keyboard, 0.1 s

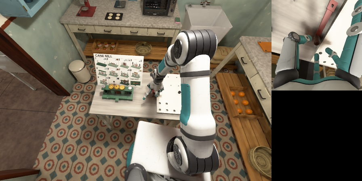R 160 857 479, 0 100 0, 83 0 -56, 58, tips 0 -37 146, 112 -37 129, 22 30 146, -22 30 147, -112 -37 129. Base. Camera 926, 0 87 50, 100 0 0

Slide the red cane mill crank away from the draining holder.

> f6
